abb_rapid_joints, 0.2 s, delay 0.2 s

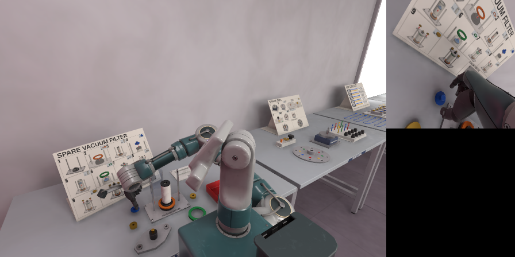R joints 112 1 -106 95 75 -83 92, 513 140 50, -1 -17 -99, 100 0 -1, 35, tips 15 12 124, 15 81 125, 6 44 74, -10 40 66, -22 39 59. Torso joints 564. Base. Camera -204 253 657, 80 -47 -37, -51 -86 -2
MoveAbsJ [112.3,0.8,-105.8,94.9,74.6,-83.4,92.2], vmax, fine, tool0;
g_MoveTo 35.1;
Set_thumb [15.0,12.1,124.3];
Set_index [14.9,80.9,125.3];
Set_middle [6.2,43.6,73.8];
Set_ring [-10.0,40.1,65.8];
Set_little [-21.6,39.4,59.4];
Set_torso [564.2];
Set_base [0.0,0.0,0.0];

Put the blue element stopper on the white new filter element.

MoveAbsJ [110.6,0.4,-107.3,95.7,72.3,-82.6,93.7], vmax, fine, tool0;
g_MoveTo 35.7;
Set_thumb [15.2,12.0,124.3];
Set_index [14.8,80.2,125.4];
Set_ring [-10.0,40.0,65.7];
Set_little [-21.3,39.4,58.5];
Set_base [0.2,-0.1,0.0];
